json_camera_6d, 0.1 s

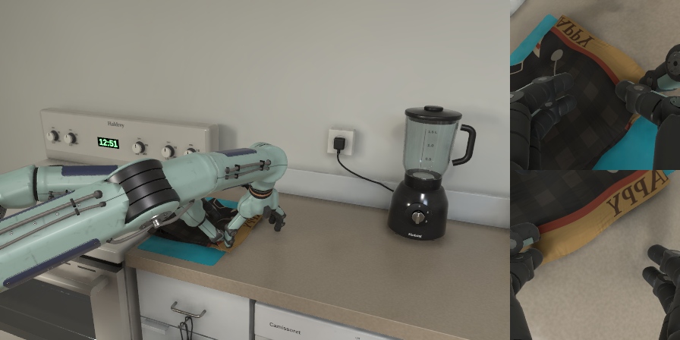R -5 175 1146, -11 69 71, 86 -30 42, 129, tips 0 -77 177, 15 75 178, -15 75 178. L -110 161 1157, 48 49 73, 45 58 -68, 50, tips 0 37 177, 15 -35 178, -15 -36 178. Camera 569, 1 -95 -32
{"right": {"position": [-0.005, 0.175, 1.146], "rotation": [-0.506, -0.654, 0.563, 0.856, -0.300, 0.421], "gripper": 0.129, "thumb": [0.000, -0.077, 0.177], "index": [0.015, 0.075, 0.178], "middle": [-0.015, 0.075, 0.178]}, "left": {"position": [-0.110, 0.161, 1.157], "rotation": [0.755, -0.654, -0.055, 0.451, 0.578, -0.680], "gripper": 0.050, "thumb": [0.000, 0.037, 0.177], "index": [0.015, -0.035, 0.178], "middle": [-0.015, -0.036, 0.178]}}

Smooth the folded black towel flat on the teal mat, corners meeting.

{"right": {"position": [-0.004, 0.178, 1.149], "rotation": [-0.513, -0.648, 0.563, 0.853, -0.314, 0.416], "gripper": 0.129, "thumb": [0.000, -0.076, 0.177], "index": [0.015, 0.075, 0.178], "middle": [-0.015, 0.076, 0.178]}, "left": {"position": [-0.117, 0.166, 1.161], "rotation": [0.755, -0.653, -0.052, 0.452, 0.577, -0.680], "gripper": 0.050, "thumb": [0.000, 0.037, 0.177], "index": [0.015, -0.035, 0.178], "middle": [-0.015, -0.036, 0.178]}}
